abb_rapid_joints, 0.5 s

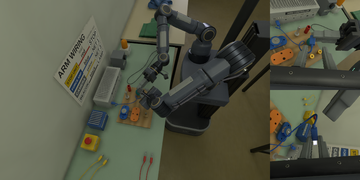R joints -16 69 52 100 32 -40 7, 429 306 241, 51 79 -34, 20 28 94, 13. L joints 71 4 28 106 36 68 92, 390 355 274, 46 -61 -64, -54 -77 34, 32. Torso joints 505. Base. Camera 290 758 982, 19 -49 -85, -97 -22 -8
T_ROB_R: MoveAbsJ [-16.3,68.6,51.7,100.0,32.0,-40.2,7.4], vmax, fine, tool0;
T_ROB_R: g_MoveTo 12.8;
T_ROB_L: MoveAbsJ [71.1,4.3,27.9,105.9,36.1,68.4,91.8], vmax, fine, tool0;
T_ROB_L: g_MoveTo 31.8;
Set_torso [505.0];
Set_base [0.0,0.0,0.0];

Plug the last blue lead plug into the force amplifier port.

T_ROB_R: g_MoveTo 0.0;
T_ROB_L: MoveAbsJ [67.6,9.1,29.3,106.8,34.7,61.9,93.4], vmax, fine, tool0;
